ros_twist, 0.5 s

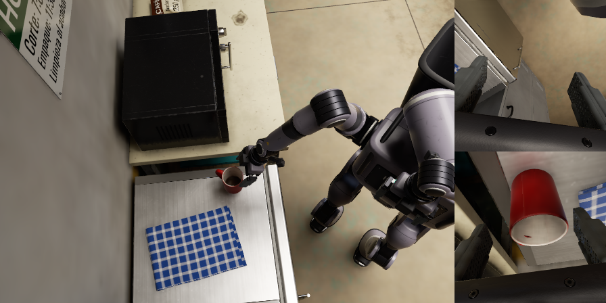R 350 -467 968, 29 -29 -91, 70 71 0, 94. L 278 -16 1312, 0 0 -100, 0 100 0, 94. Camera 716 -136 2242, -28 -30 -91, -64 76 -6

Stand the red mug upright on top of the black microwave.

right_twist: {linear: {x: 0.058, y: -0.041, z: -0.108}, angular: {x: -0.01, y: 0.01, z: 0.00}}
right_gripper: {position: 0.094}
left_twist: {linear: {x: 0.000, y: 0.000, z: 0.000}, angular: {x: 0.00, y: 0.00, z: 0.00}}
left_gripper: {position: 0.094}
